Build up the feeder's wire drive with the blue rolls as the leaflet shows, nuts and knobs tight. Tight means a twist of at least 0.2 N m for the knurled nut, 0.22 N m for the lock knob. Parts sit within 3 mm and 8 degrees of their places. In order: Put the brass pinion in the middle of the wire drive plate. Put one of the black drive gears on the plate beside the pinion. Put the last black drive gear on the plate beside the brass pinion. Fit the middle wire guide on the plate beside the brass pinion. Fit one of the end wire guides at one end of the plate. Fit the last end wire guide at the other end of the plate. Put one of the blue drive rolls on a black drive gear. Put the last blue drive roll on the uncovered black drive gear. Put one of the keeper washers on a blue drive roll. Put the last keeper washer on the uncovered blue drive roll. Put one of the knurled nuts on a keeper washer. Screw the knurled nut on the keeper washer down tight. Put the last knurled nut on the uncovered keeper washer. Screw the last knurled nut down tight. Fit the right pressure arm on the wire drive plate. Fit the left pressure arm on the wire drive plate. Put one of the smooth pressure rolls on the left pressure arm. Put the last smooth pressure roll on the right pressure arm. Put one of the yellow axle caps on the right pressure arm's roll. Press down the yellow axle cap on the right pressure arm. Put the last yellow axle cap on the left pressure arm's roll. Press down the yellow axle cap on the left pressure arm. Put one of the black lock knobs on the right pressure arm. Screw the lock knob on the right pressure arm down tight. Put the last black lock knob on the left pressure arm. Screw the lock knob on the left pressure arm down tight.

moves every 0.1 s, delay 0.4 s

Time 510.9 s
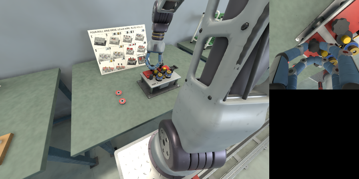C549 R527581367495599485596501473021t517481646i518518646m482505641r482495641e534472294 E476548

Ri500501500
Rt500501499m500500499r500500499
R500500499t500500499i500500499
Rt500497499i500504499m500504500r500496500
Rt501492500i500509500m500515503r500486503
Rt501488499i500512500m500520504r500480504
Rt501489500i500512501m500521504r500479504
Rt500490500i500512500m500518502r500482502
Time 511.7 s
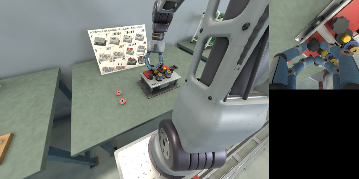C549 R527581366495599484596501472027t517478647i518521646m482507641r482493641e534472294 E476548

Rt500491500i500512500m500516501r500484501
Rt500490500i500512500m500514500r500486500
Ri500508500m500510500r500490500
Rt500497500i500503500
hold
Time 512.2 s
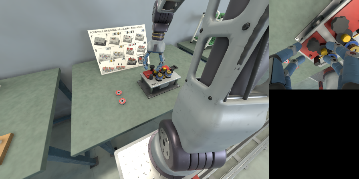C549 R527581366495599484596501472058t518462646i518537646m482533646r482467646e534472294 E476548

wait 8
R500499500
R500498500
R500494500
R500489500
R502480498
R505471494502500499500
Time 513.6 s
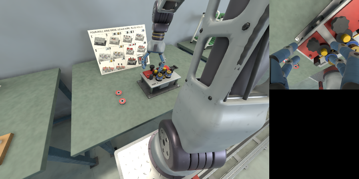C549 R527581366495599484596501472075t518455646i518546646m482545646r482455646e534472294 E476548

R510461489505500498500
R516453483508500497500
R520450479509500497500
R520454478509500497500
R517466482507500498500
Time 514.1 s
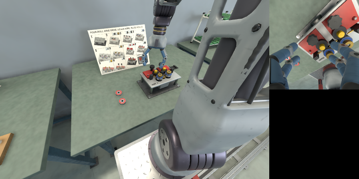C549 R527573365495599485596500472075t518455646i518546646m482545646r482455646e535471289 E476548

R513479487
R508490492501500499500
R504496497
R501499499
hold
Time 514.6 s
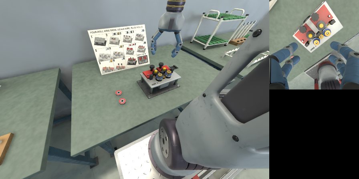C549 R536551357499600500596501472075t518455646i518546646m482545646r482455646e536468265 E476548

hold
hold
hold
hold
hold
